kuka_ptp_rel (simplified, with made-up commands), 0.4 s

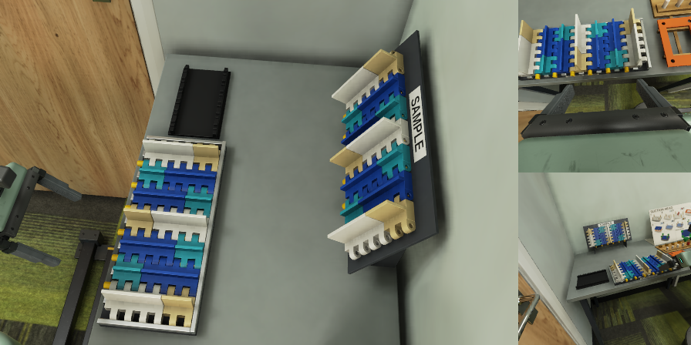R joints -72 6 15 129 -53 57 121, 207 359 931, 65 0 -76, 1 -100 0, 110. Torso joints 400. Base. Camera 568 16 1695, -5 53 -84, 99 10 0

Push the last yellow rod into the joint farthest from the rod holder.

END
